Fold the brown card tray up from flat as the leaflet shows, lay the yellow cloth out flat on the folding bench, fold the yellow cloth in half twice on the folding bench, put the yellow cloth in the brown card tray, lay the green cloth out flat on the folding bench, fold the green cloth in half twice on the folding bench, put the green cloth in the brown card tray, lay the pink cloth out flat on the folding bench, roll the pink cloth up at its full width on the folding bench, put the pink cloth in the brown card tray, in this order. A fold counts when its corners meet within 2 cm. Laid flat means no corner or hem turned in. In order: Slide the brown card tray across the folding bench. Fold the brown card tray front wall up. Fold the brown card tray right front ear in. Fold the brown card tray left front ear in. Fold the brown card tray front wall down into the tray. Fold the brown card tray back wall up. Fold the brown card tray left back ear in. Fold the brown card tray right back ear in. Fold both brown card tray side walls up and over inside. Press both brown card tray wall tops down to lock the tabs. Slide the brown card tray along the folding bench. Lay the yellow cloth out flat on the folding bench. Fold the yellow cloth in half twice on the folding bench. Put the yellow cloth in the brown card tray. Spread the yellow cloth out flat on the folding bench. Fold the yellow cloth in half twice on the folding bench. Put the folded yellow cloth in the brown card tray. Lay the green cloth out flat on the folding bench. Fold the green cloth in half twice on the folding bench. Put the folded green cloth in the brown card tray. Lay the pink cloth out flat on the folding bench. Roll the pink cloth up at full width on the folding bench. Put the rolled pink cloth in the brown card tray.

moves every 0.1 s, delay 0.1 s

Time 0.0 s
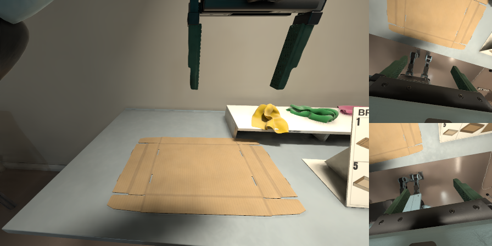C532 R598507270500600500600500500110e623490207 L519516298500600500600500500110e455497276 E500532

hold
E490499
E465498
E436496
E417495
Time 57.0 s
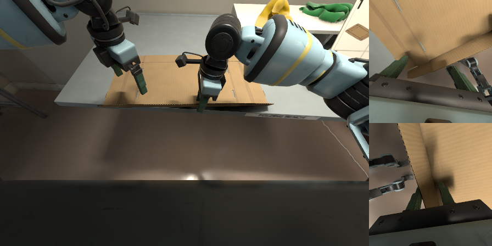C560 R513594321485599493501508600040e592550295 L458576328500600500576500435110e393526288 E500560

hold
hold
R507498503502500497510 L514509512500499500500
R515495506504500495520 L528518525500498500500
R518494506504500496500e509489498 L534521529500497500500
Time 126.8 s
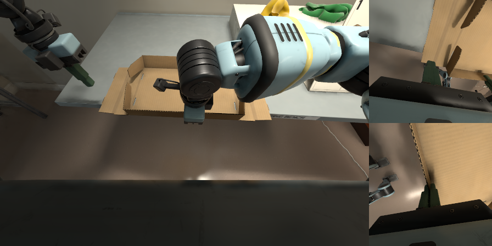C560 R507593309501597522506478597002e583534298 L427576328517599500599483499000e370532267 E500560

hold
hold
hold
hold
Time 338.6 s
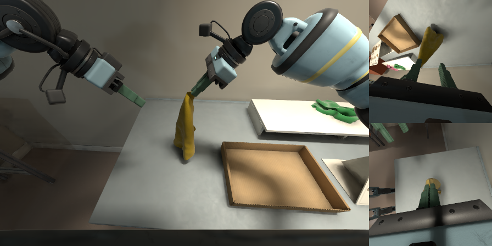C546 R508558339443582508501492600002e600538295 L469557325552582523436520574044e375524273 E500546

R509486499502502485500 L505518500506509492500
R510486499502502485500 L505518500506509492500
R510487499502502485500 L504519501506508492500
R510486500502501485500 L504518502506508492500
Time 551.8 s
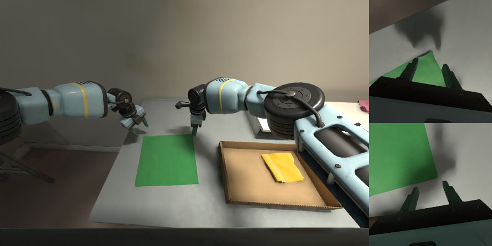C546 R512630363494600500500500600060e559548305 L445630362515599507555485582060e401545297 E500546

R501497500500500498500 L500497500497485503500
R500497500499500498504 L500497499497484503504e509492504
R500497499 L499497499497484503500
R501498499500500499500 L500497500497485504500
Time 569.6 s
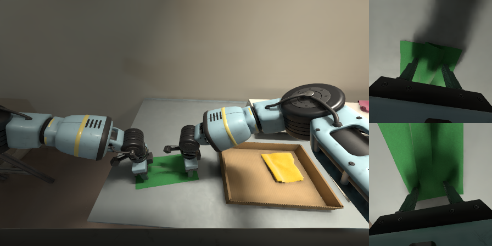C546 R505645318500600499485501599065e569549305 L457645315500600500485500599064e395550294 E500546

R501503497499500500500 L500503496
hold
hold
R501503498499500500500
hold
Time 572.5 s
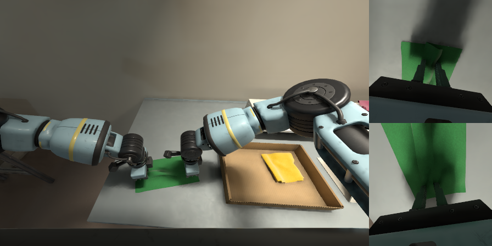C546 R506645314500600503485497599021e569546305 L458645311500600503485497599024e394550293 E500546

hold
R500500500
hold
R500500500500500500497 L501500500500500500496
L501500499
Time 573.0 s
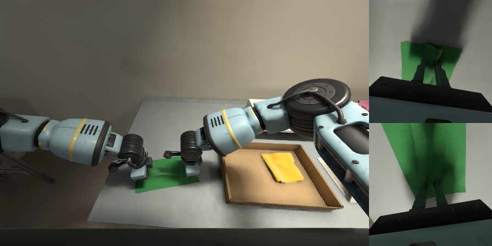C546 R506645314500600503485497599021e569546305 L458645311500600504485496599024e394550293 E500546

R500500499500500500494 L500500499500500500494
R500500498 L500500499
R500499498500500500497 L500500498500500500497
hold
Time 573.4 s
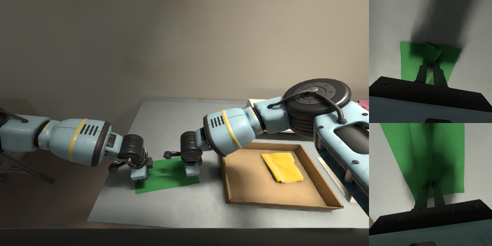C546 R506645313500600503485497599012e569546305 L458645310500600504485496599013e394550293 E500546

R500500499500500500497 L500501499499500500497
L500501499
R501500498500500500497 L500500499500500500497
L500500498
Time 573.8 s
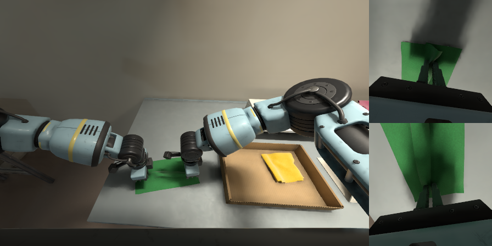C546 R506644313500600503485497599005e569546305 L458645310500600503485497599005e394550293 E500546

L500500499500500500497
R500501499 L500500499
R500501499500500500495
R500501499 L500500499
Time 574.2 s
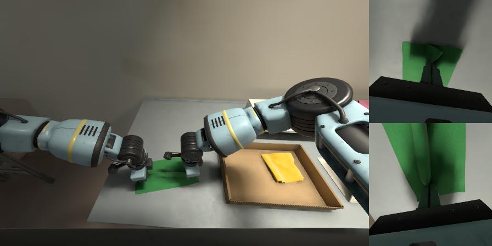C546 R506644312500600503485497599002e569546305 L458645309500600503485497599002e394551293 E500546

R500500499 L500500499
L500500499
hold
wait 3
R500496498499500500500 L501495499499500500500e501494501
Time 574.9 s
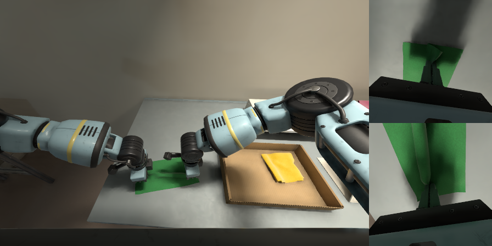C546 R506644312500600503485497599002e569546305 L458645309500600503485497599002e393551292 E500546

R500491497498500500500 L501490498498500500500
R500488498498500500500 L501488498498500500500
R501488498498500500500 L500489498498500500500
R501490497498500500500 L500491496498500500500
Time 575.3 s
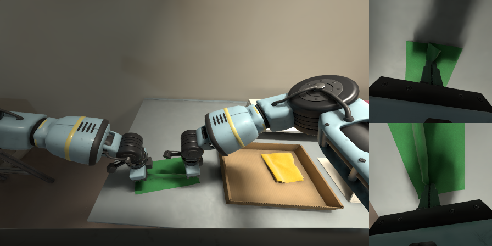C546 R506641311500600501485499599002e570544305 L458641308500600501485499599002e393548293 E500546

R501493495497500500500 L501493495497500500500
R501494494497500500500 L501493495497500500500
R500494495498500500500 L501493496498500500500
R500494495498500500500 L501493495498500500500
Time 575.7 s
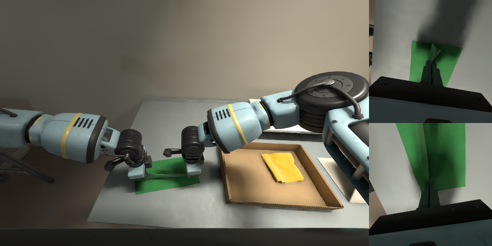C546 R506637309500600497485503599002e572542304 L459637306500600497485503599002e393546292 E500546

R501494496498500500500 L500494495498500500500
R501497498 L500497497498500500500
R500499499499500500500
hold
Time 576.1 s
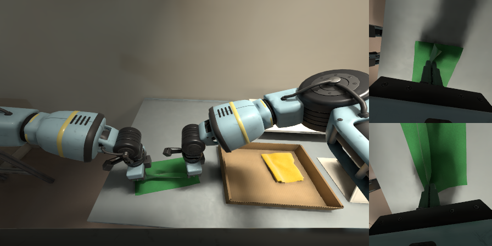C546 R506635308500600495485505599002e573541304 L459635304500600494485505599002e392545292 E500546

hold
hold
hold
R501502498506500500500e496492500 L500500498501500500500
R501503496511499500500 L500501496502499500500
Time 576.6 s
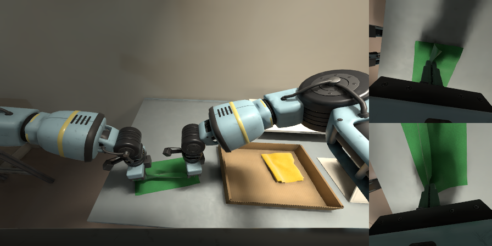C546 R506635307500600496485504599002e573541304 L459635304500600494485506599002e392545292 E500546

R501502495513499499500 L500501494
R502503495513499499500 L500501494501499500500
R502503495513499500500 L501501495502499500500
R502503494513499500500 L502502494502499500500
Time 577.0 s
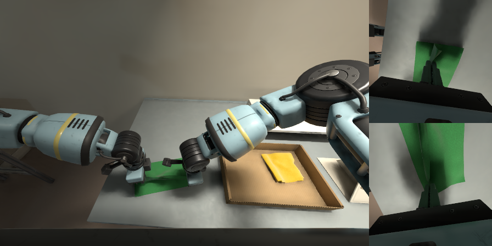C546 R507636305500599515484485597002e570537304 L459635302500600497484503599002e392545292 E500546

R502503495513499500500 L501501494502499500500
R501503496512499500500 L500501495501499500500
R500502498507499499500 L500500497
L500500499500499500500
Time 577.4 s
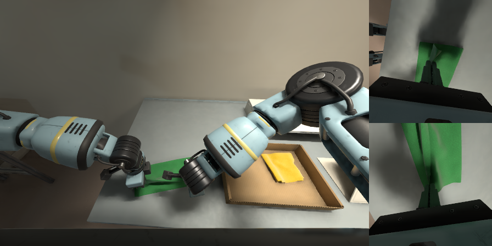C546 R507637303500594533482467593002e566538305 L460636300500600499483501598002e391546291 E500546

R501500500500500500500
hold
hold
R500502499503500500500 L500501501498500500500e503497502
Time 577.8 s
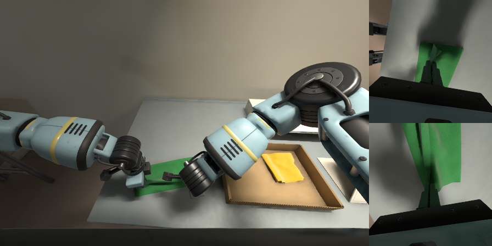C546 R508637303500594534482467593002e565538305 L460636300500600499482501598002e391546291 E500546

R501503498506500500500 L500502502495500500500
R501503498507500499500e489504500 L500502502494500500500
R500503498507500499500e489503500 L499502501495500500514
R500503498505500500500e493504500 L500501497497500500512
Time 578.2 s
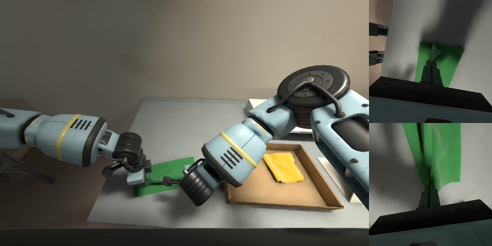C546 R508638303500591541482459590002e563540305 L460637300500600493482507598002e392546292 E500546

R501502499503500500500 L501501494499500500525
R500500499502500500500 L502500493
R500500499502500500500 L501500493500500500528
R500500500502500500500 L501500492
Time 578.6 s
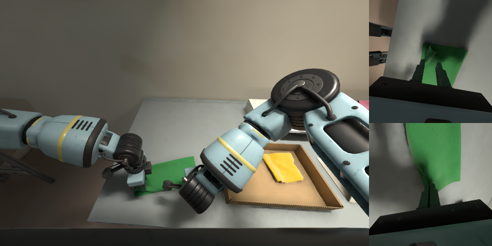C546 R508639302500589546482455588002e561541305 L460637298500600491482509598035e393546292 E500546

R500500500 L501499492500500500514
R500501500502500500500 L501499492
L502499492500500500515
R500501500502500500500 L502500493
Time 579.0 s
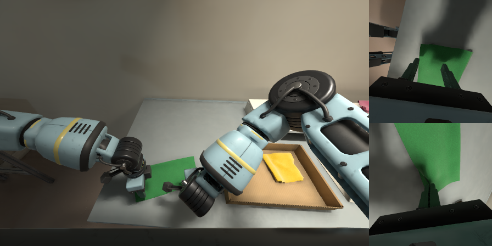C546 R508640302500588548482453586002e560542305 L460637294500600491482509598062e392546292 E500546

R500501499502500500500 L501500494
hold
R500500500 L500499499
hold
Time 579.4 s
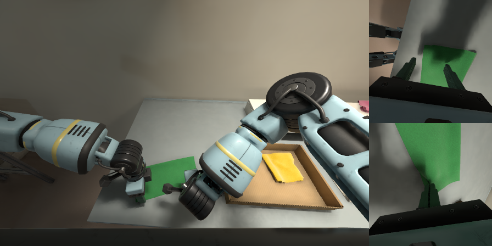C546 R508640302500587550482451585002e559543305 L461637292500600491482509598070e393547292 E500546

hold
R500499500500500500514 L499500504501500500491
R500499500500500500516 L498499508501499500483
L497498509501499500500
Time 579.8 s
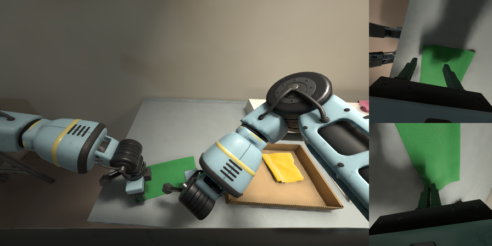C546 R508640302500587550482451585012e559543305 L461637293500600492482508598058e392546292 E500546

R500500500500500500508 L497498509502499500492
R500499499 L498498509
L498498509501499501489
R501497497499500500500 L497498511502498501500
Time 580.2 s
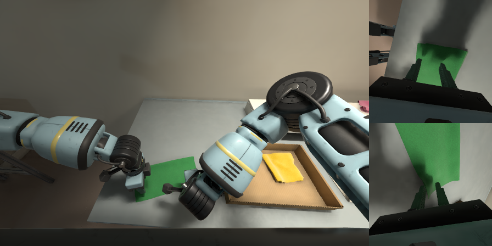C546 R508639301500587550482451585026e559543305 L459636298500600494480506598039e391546291 E500546

R502494494498500500503 L496499512502498500489
R501492493497500500500 L495500512502499500500
R500492494497500500500 L494500513503499500489
R501493494497500500500 L494499513503498500500e497496498
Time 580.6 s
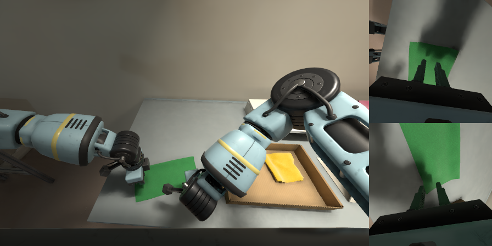C546 R508637299500588547482454587029e560541305 L458635303500600497478503598016e391545291 E500546

R502493494496500500500 L494499512502498500500e498496499
R506492498492500500500 L496500510e499498499
R509490502487500500504 L498502507500500500496
R509489504485500500500 L499501505500500500500
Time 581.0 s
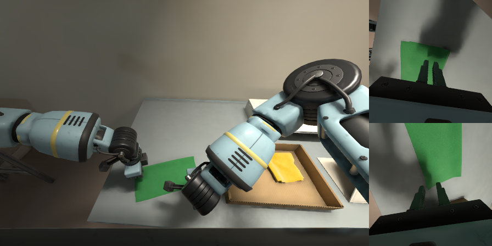C546 R510633298500593538482463591029e564537305 L455635308500600500476500597006e390544290 E500546

R509490503485500500500 L498502504500499500500
R509488504486500500497 L498501505
R509488504485500500500 L499501505500499500494
R509488504485500500500 L499501505
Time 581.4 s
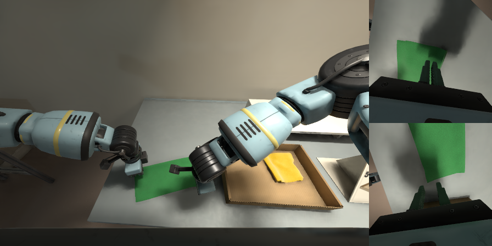C546 R514628299500599516482484597030e575530303 L455636310500600499475501597000e390545290 E500546

R509489503486500500500e516494496 L499501504
R505494502492500500500 L499501502
hold
hold
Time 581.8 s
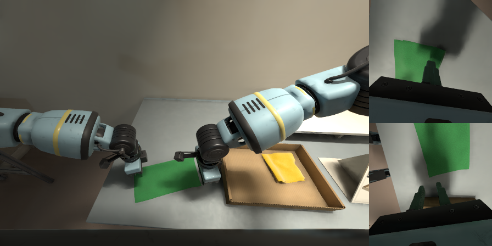C546 R517623299500600500482500598030e582527300 L454635310500600499475501597000e389545290 E500546

hold
hold
hold
L499504501e502499500
L498508502
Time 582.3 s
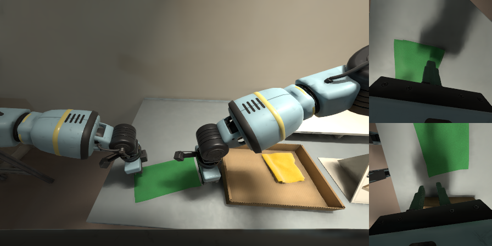C546 R517623300500600500482500598030e582527300 L454635310500600499475501597000e389544290 E500546

L498509503
R501501499499500500500 L497510503
R500499500 L498505506
L498503506
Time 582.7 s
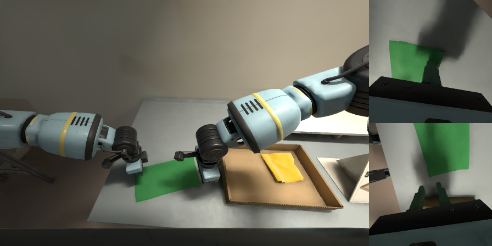C546 R517624300500600500482500598030e582527301 L453640312500600499475501597000e390547291 E500546

L498504506
L499504506
L499503507
L498503507
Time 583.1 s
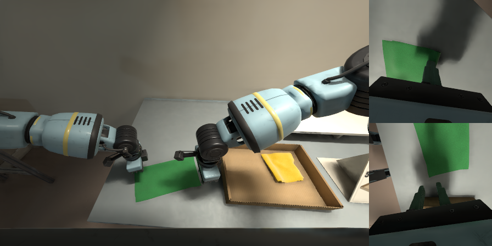C546 R517624300500600500482500598030e582527301 L453642315500600499475501597000e391548291 E500546

L498503506
L498503506
L499502505
L499502505
